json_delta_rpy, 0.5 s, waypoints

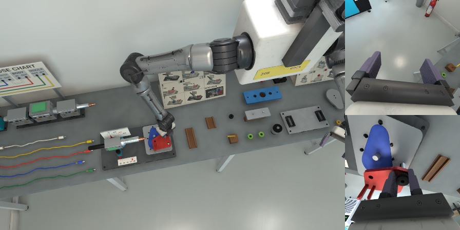R 51 -460 125, 1 -1 -100, -46 89 -1, 28. L 372 278 320, 59 -58 -56, -73 -69 -5, 94. Base. Camera 538 -514 1411, -42 8 -91, 21 98 -1

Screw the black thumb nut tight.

{"right": {"position": {"x": 1.0, "y": 1.9, "z": -0.1}, "rotation": {"roll": 0.3, "pitch": -0.3, "yaw": -67.3}, "grip": 0.00}, "left": {"position": {"x": 0.2, "y": -0.4, "z": -0.2}}, "base": {"forward": 0.1, "left": 0.0, "turn_left": 0.0}}
